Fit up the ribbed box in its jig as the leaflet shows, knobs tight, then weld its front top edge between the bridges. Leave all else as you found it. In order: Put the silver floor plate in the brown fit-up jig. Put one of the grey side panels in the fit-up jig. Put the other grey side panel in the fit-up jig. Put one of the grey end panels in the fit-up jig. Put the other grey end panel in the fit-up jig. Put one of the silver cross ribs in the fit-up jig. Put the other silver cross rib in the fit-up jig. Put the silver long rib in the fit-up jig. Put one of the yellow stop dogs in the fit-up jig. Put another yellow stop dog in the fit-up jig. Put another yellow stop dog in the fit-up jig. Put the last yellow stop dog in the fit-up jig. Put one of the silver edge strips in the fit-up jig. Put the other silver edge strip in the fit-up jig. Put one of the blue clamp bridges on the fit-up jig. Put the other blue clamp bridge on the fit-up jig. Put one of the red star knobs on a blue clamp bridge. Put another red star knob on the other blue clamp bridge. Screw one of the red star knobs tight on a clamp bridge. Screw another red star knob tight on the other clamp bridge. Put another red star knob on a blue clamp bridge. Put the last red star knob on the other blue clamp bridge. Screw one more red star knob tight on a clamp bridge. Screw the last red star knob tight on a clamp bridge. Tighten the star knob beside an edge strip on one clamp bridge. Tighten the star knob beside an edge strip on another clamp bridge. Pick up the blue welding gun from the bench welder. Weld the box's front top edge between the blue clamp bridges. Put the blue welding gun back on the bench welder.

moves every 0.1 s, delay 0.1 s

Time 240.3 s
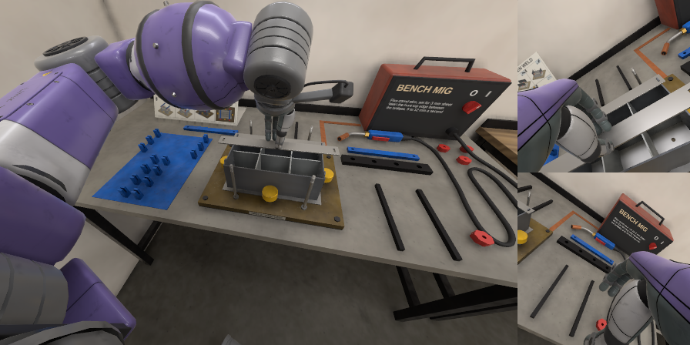C545 R602546280500600500525500597063t515507624i523586626m506586625r490540566e614534194 L511561335501600505490505401014t513464624i521437625m504433626r488442622e435525326

hold
hold
hold
hold
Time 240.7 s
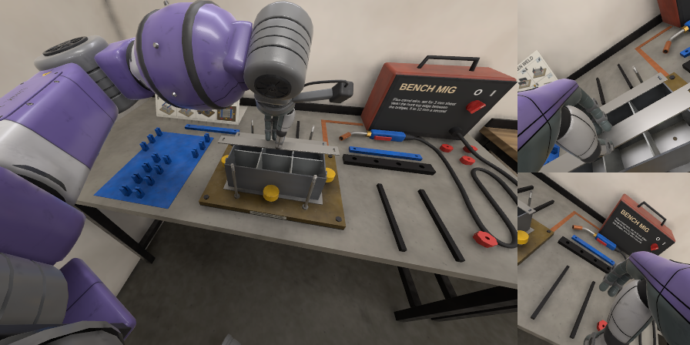C545 R602546280500600499525501597063t515507624i523586626m506586625r490540566e614534193 L511561335501600504490504401014t513464624i521437625m504433626r488442622e435525325

hold
hold
L499511498
L498523497
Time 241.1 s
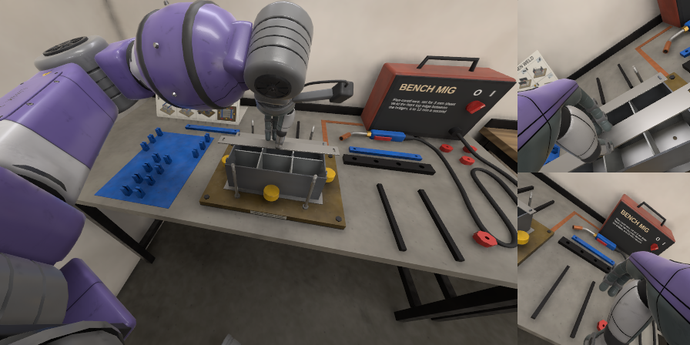C545 R602546280500600499525501597063t515507624i523586626m506586625r490540566e614534193 L511561335501600505490505401014t513464624i521437625m504433626r488442622e435525325

L499526498
L500521499
L500512499
hold
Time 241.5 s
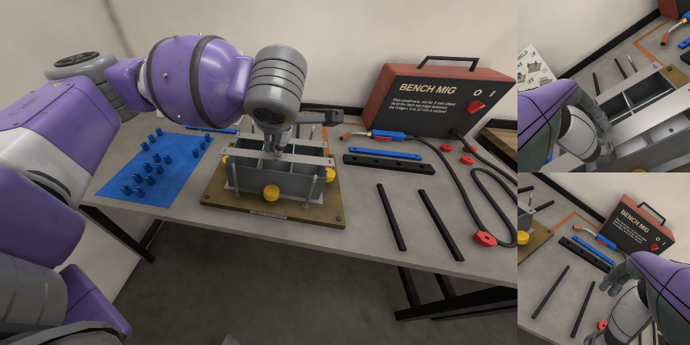C545 R602546280500600499525501597063t515507624i523586626m506586625r490540566e614534193 L511570334501600505490505401014t513464624i521437625m504433626r488442622e434530325

L500500500
hold
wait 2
L500502500500502500500
L500505500500503500500
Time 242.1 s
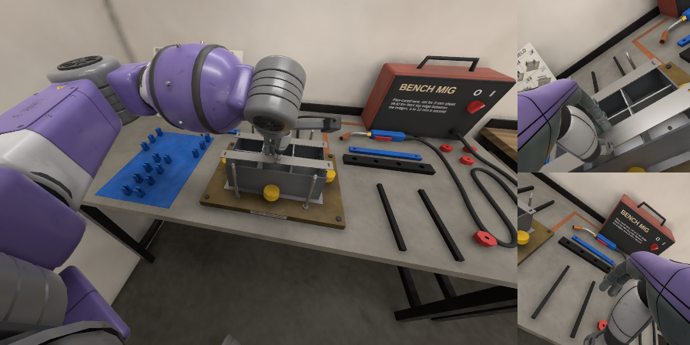C545 R602546280500600499525501597063t515507624i523586626m506586625r490540566e614534194 L511572334501600505490505401014t513464624i521437625m504433626r488442622e434531325

L499507499500503499500
L499507499500503499500
hold
hold
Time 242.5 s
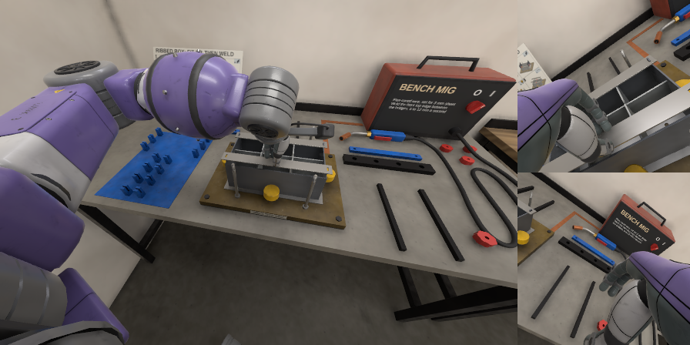C545 R602546280500600499525501597063t515507624i523586626m506586625r490540566e614534194 L510575334502600504485505401014t513464624i521437625m504433626r488442622e432532324

hold
L500500500
hold
L500501500499499500500
L500502500
L500503500
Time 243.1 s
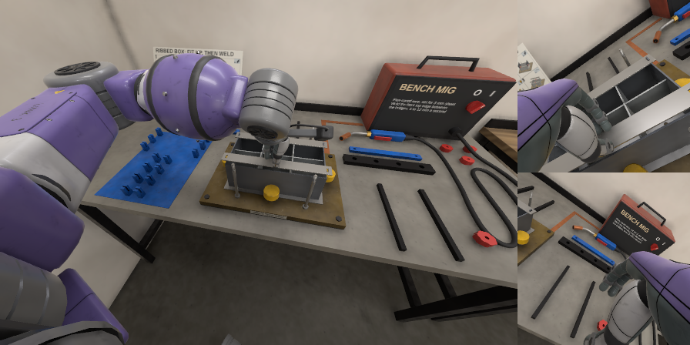C545 R602546280500600499525501597063t515507624i523586626m506586625r490540566e614534194 L510575334502600504486504401014t513464624i521437625m504433626r488442622e432532324

L500503500
L500503500
L500503500
hold
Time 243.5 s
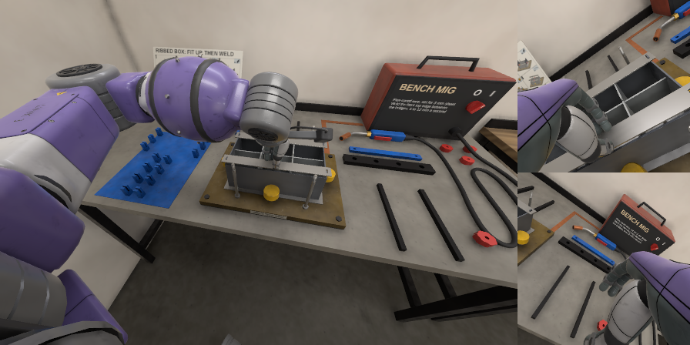C545 R602546280500600499525501597063t515507624i523586626m506586625r490540566e614534194 L510577334502600504486504401014t513464624i521437625m504433626r488442622e432533324

L500501500
L500501499
hold
hold
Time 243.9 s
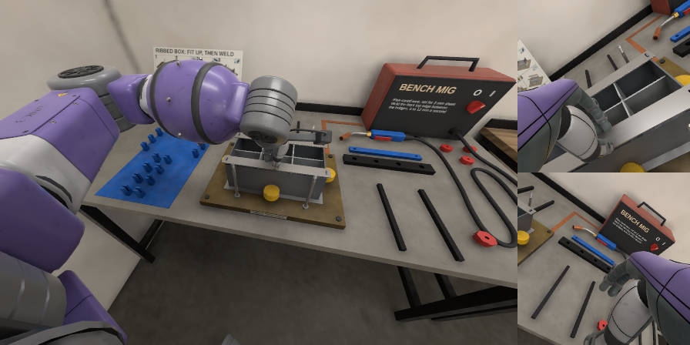C545 R602546280500600499525501597063t515507624i523586626m506586625r490540566e614534194 L510578334502600504486504401014t513464624i521437625m504433626r488442622e432534324

hold
L500500500t505475489i500514495m500510497r500498500
Lt503493496i500503498m500502498r499491501
Lt502514500i500490500m500493499r500487500
L501499500t501521501i500486500m500490499r500484500
Lt501523501i500486500m500489500r500490499
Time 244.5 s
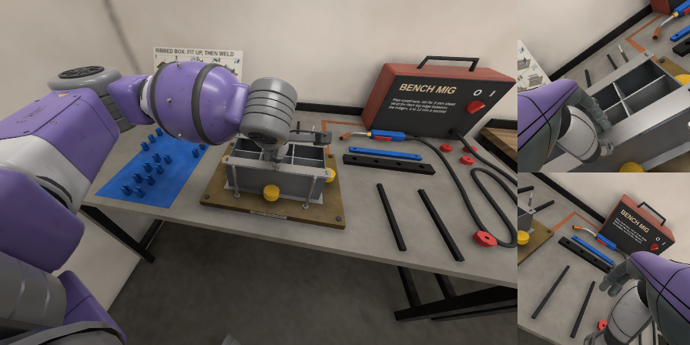C545 R602546280500600499525501597063t515507624i523586626m506586625r490540566e614534194 L510578334502600504486504401015t515464623i521436625m504432625r487434622e432534324

Lt500512500i500493500m500494500r500493500
Lt500504500m500498500
Lr500498500
Lm500501500
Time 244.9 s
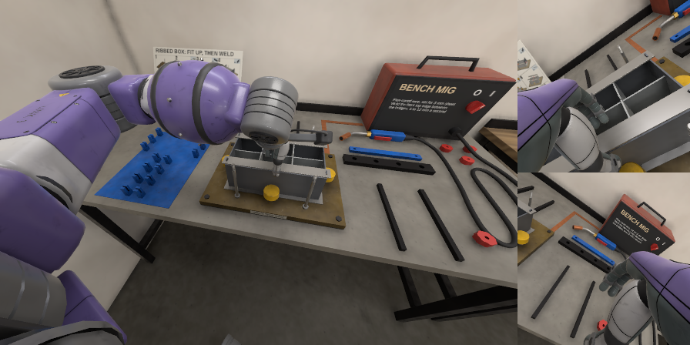C545 R602546280500600499525501597063t515507624i523586626m506586625r490540566e614534194 L511578334502600504486504401048t515485624i521422625m504422625r488422622e432534324

L500499500t500499500
hold
hold
L500493500
L500480500
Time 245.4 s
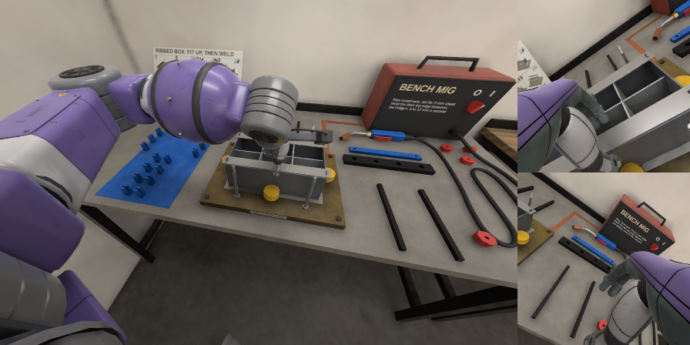C545 R602546280500600499525501597063t515507624i523586626m506586625r490540566e614534194 L511577334502600504486504401047t515484624i521422625m504422625r488422622e432534324

L500466499
L500455499
L500462500
L500480500
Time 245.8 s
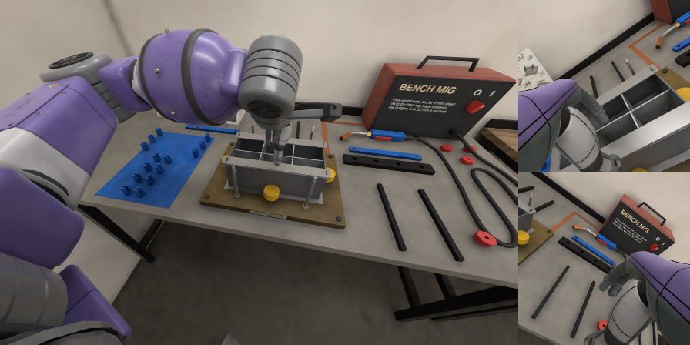C545 R602546280500600499525501597063t515507624i523586626m506586625r490540566e614534194 L511565333502600504486504401047t515484624i521422625m504422625r488422622e433528325

L500495500e499495500
Le499497500
hold
hold
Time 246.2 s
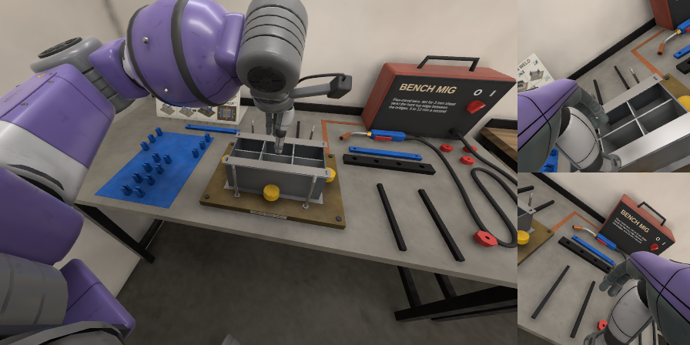C545 R602546280500600499525501597063t515507624i523586626m506586625r490540566e614534194 L511559333502600504486504401047t515484624i521422625m504422625r488422622e434525324

L500499500500501500500
hold
L500501500
Lt500501500i500499500m500499500
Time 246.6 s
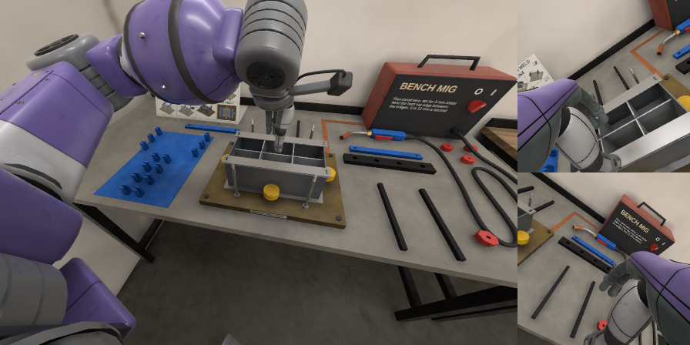C545 R602545280500600499525501597063t515507624i523586626m506586625r490540566e614534194 L510559333502600504485504401047t515484624i521422625m504422625r488422622e433524324

Lt500507501i501492502m500495501r500506498
Lt500517501i502484502m501486502r501523488
Lt500523499i502476499m502478501r502535468
Lt500521498i502484498m502477499r502529454
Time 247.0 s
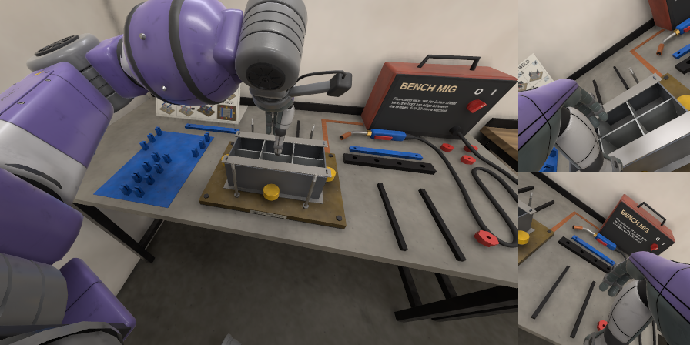C545 R602545280500600499525501597063t515507624i523586626m506586625r490540566e614534194 L510559333502600504485504401061t515491625i522413627m504417626r488430618e433525324

Li501489497r502515461
hold
hold
Lr500500495
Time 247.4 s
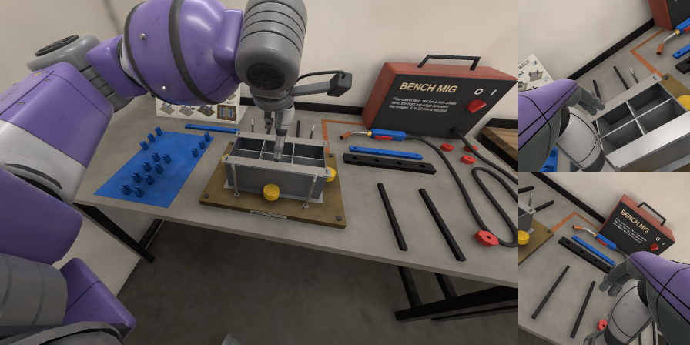C545 R602545280500600499525501597063t515507624i523586626m506586625r490540566e614534194 L510559333502600504485504401096t515512623i524395624m506394625r490460571e433525324

hold
Lt500495501i500503501m500501500
L494502507t500489501i500511501m500507500
L486505516t500485501i500516501m500512500
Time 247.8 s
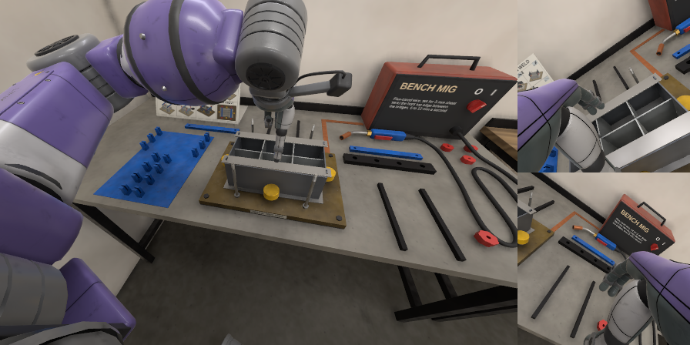C545 R602545280500600499525501597063t515507624i523586626m506586625r490540566e614534194 L510559333502600504485504401096t515511623i524395624m506394625r490460566e433525324

L476509526t500487500i500513500m500512500
L469512533t500488500i500511500m500512500e463505485
L465513537499501500500t500487500i500512500m500512500e461506482
L464513539t500485500i500513500m500512500e466506482
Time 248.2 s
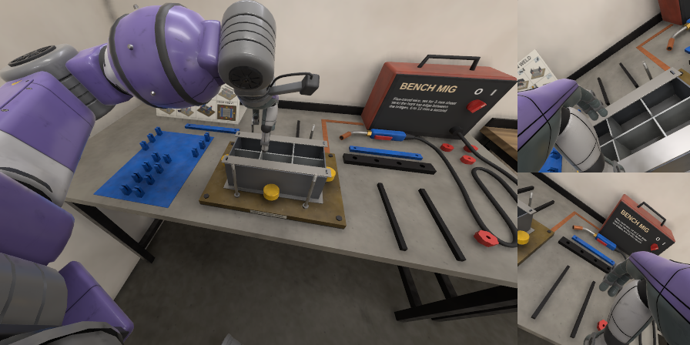C545 R602546280500600499525501597063t515507624i523586626m506586625r490540566e614534194 L502563343502600503485503401069t515494624i524412625m506408625r490460566e423528321

L465515538t500488500i500512500m500512500e470507483
L465513538500500500500t500497500i500505500m500512500
L465512538500501500500t500498500i500504500m500505500
L465514538t500498500m500505500
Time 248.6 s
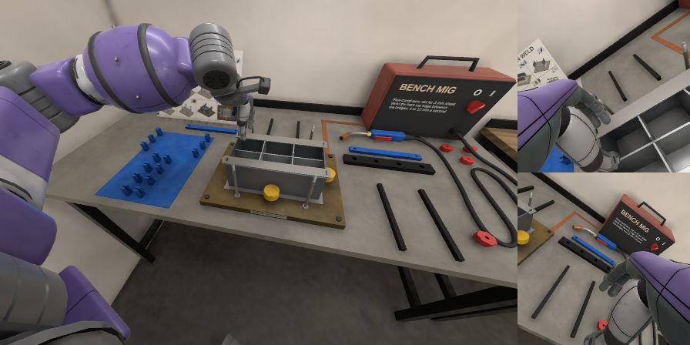C545 R602546280500600499525501597063t515507624i523586626m506586625r490540566e614534194 L488568358501600502484502401040t515480624i524426625m506423625r490460566e410530314

L465513538t500496499i500503499m500501499
L465513538500500501500t500501500i500501500m500501500
L465513538t500497500i500501500m500502500
L466513537500501500500t501488498i499505499m500506499r500499498
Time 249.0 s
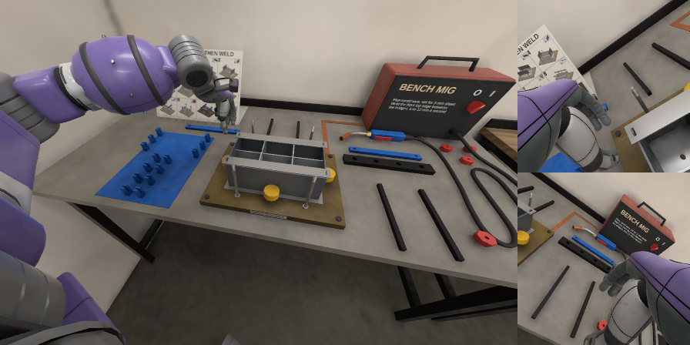C545 R602546280500600499525501597063t515507624i523586626m506586625r490540566e614534194 L473574374501600501483501401035t515478624i524429625m506427625r490460566e404532310

L466513537t500499500i500499500m501500500r500500501
L465513537m500499500r500500501
L465513538500500500500i501497501e505500504
L465513538500501501500
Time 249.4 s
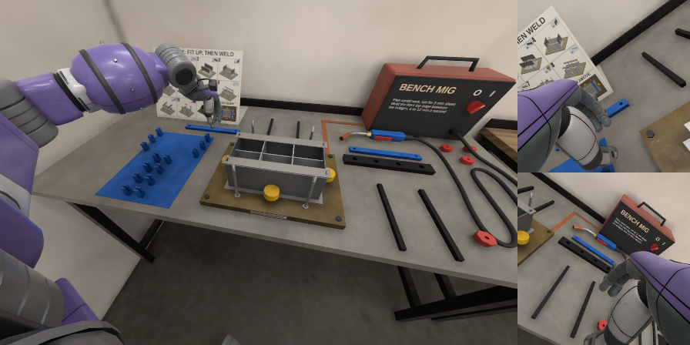C545 R602546280500600499525501597063t515507624i523586626m506586625r490540566e614534194 L459580390501600501482501402031t515475624i523429625m507429625r490460566e404534309

L471511533
L476510526
L485506517
L494502507
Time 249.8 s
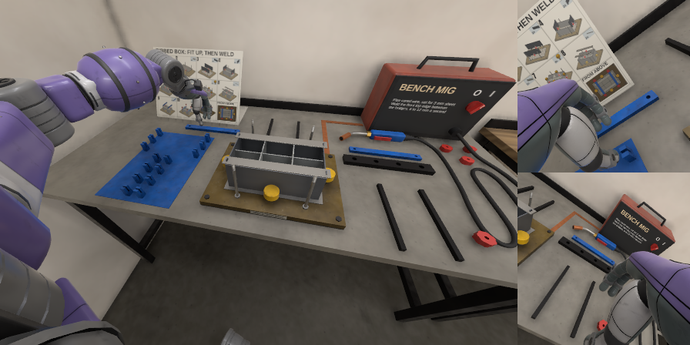C545 R602546280500600499525501597063t515507624i523586626m506586625r490540566e614534193 L446585403500600500481500402034t515478624i524429625m506428625r490460566e408535313

L500500502
hold
hold
B506503500
B518508500
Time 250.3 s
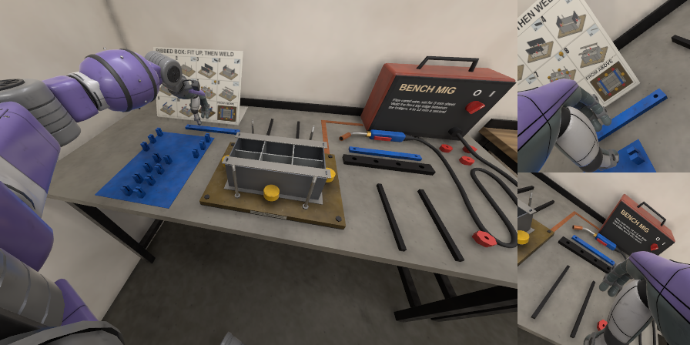C545 R602546280500600499525501597063t515507624i523586626m506586625r490540566e614534193 L445585405500600500481500402034t515478624i524429625m506428625r490460566e409535313

B532515500
L501504504499500500500 B539518501
B536517501
B522510500
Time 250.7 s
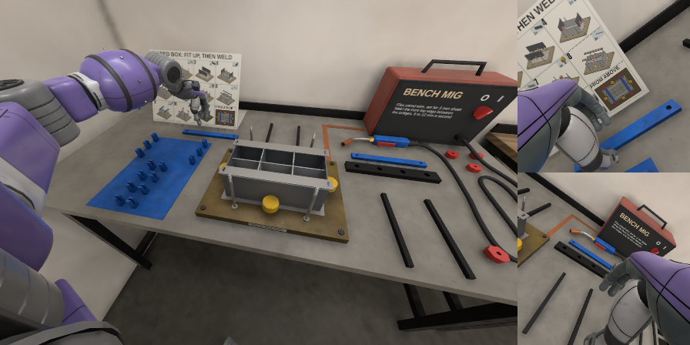C545 R602546280500600500525500597063t515507624i523586626m506586625r490540566e614534193 L445585405500600501481501402034t515478624i524429625m506428625r490460566e409535313

hold
hold
hold
hold
